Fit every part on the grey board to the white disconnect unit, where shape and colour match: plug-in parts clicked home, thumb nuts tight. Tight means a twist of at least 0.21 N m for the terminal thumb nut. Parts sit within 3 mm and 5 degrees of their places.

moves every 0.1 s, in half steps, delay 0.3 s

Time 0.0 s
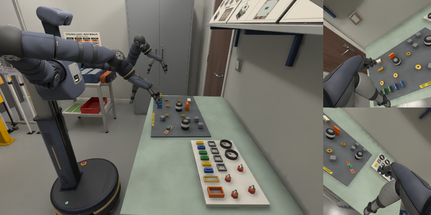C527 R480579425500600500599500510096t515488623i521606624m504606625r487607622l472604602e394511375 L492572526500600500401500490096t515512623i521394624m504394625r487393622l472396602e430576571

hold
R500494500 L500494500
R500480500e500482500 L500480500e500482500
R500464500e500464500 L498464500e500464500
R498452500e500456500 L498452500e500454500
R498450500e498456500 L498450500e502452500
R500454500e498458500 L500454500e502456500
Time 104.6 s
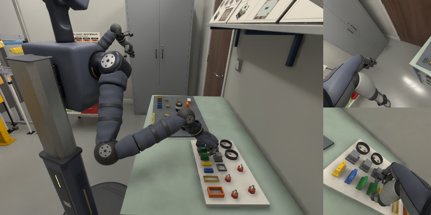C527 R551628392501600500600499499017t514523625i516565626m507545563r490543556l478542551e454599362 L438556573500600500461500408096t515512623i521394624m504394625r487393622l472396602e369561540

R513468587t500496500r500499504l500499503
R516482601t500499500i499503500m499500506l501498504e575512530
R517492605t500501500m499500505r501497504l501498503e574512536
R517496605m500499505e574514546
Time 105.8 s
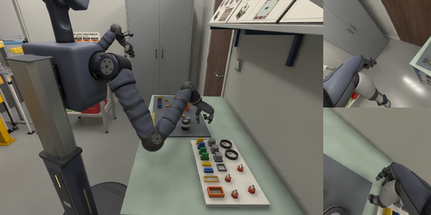C527 R560619451501600500600499498026t515518625i515575626m507543574r490540566l479539559e495604389 L438556573500600500461500408096t515512623i521394624m504394625r487393622l472396602e369561540

R506498605
R503498606
R499498606
R494498605500498500500
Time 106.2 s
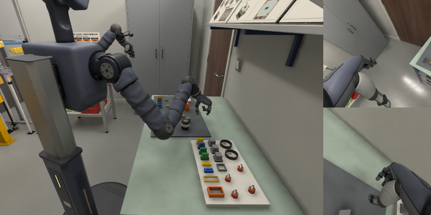C527 R563618474500600500600500499026t515518625i515575626m507543574r490540566l478539559e504603408 L438556573500600500461500408096t515512623i521394624m504394625r487393622l472396602e369561540

R486498605
R480498604
R473500601e494486583
R464498599
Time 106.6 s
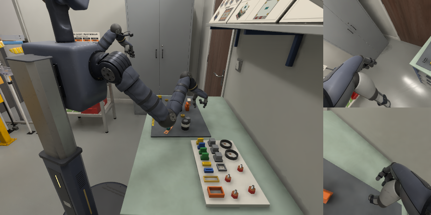C527 R562618495500600499600500500026t515518625i515575626m507543574r490540566l478539559e507602424 L438556573500600500461500408096t515512623i521394624m504394625r487393622l472396602e369561540

R456498596502498500500
R447498592
R439498585
R430498577
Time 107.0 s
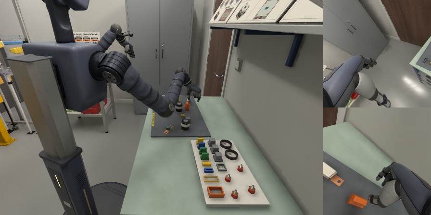C527 R554618520500600499600500501026t515518625i515575626m507543574r490540566l478539559e504598448 L438556573500600500461500408096t515512623i521394624m504394625r487393622l472396602e369561540

R422498570
R415500564
R412498558
R409498557500498500500
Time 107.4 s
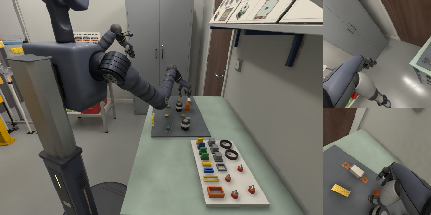C527 R541618536500600500600500501026t515518625i515575626m507543574r490540566l478539559e498596460 L438556573500600500461500408096t515512623i521394624m504394625r487393622l472396602e369561540

R409498555e456486543
R411500554e455482541
R411504554e451480542
R412510552e449478541
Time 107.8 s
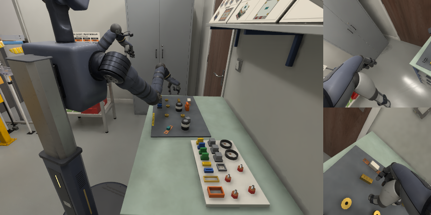C527 R522617549500600500600500502026t515518625i515575626m507543574r490540566l478539559e487594471 L438556573500600500461500408096t515512623i521394624m504394625r487393622l472396602e369561540

R420518548e462474534
R443530534e484480522
R471536518e498490509
R489524508
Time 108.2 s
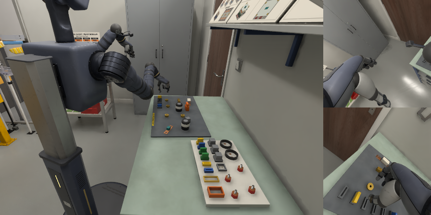C527 R502619561501600500600499502026t515518625i515575626m507543574r490540566l478539559e477590480 L438556573500600500461500408096t515512623i521394624m504394625r487393622l472396602e369561540

hold
R498500498502498502500
hold
hold
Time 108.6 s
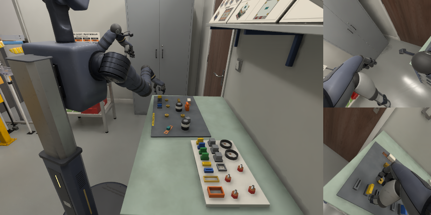C527 R496625564501600500600499502026t515518625i515575626m507543574r490540566l478539559e474586484 L438556573500600500461500408096t515512623i521394624m504394625r487393622l472396602e369561540

R502512500e507496503
R502526500500502500500e510494500
R502528500
R502524500
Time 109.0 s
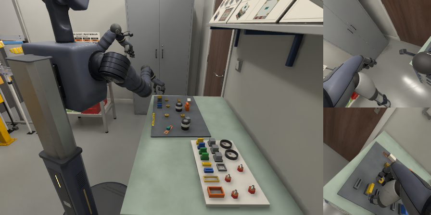C527 R496625564500600501600500502026t515518625i515575626m507543574r490540566l478539559e475587483 L438556573500600500461500408096t515512623i521394624m504394625r487393622l472396602e369561540

R500514500
R500504498
hold
hold
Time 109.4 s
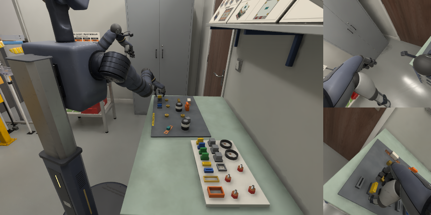C527 R496631564500600500600500502026t515518625i515575626m507543574r490540566l478539559e476587483 L438556573500600500461500408096t515512623i521394624m504394625r487393622l472396602e369561540

Rt500505500i500495500
Ri500494500
Rt500505500i500494500
Rt500505500i500494500
Rt500505500i500494500
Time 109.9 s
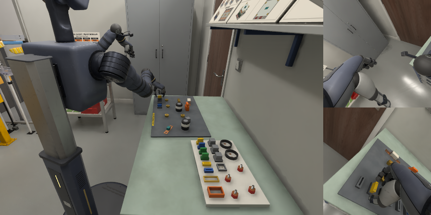C527 R496631564500600501600500502025t515519625i515574626m507543574r490540566l478539559e475587482 L438556573500600500461500408096t515512623i521394624m504394625r487393622l472396602e369561540

Rt500505500i500494500
Rt500501499i500497499
Rt500507498i501491497m500500499r500500499l501500499
Rt501514496i502485495m500500497r500500497l501500497
